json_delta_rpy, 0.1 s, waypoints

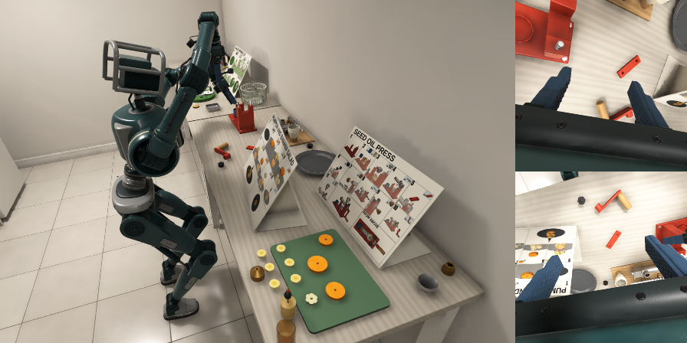R 351 27 405, 0 0 -100, 0 100 0, 110. L 457 238 198, 42 -33 -85, -2 -94 35, 76. Base. Camera 136 -1282 785, 23 80 -55, 95 -30 -5

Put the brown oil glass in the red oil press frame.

{"right": {"position": {"x": 0.1, "y": 0.0, "z": 0.1}}, "left": {"position": {"x": -39.8, "y": -7.5, "z": 1.9}, "rotation": {"roll": 4.4, "pitch": 7.5, "yaw": -1.2}}, "base": {"forward": -0.6, "left": -0.2, "turn_left": 0.0}}
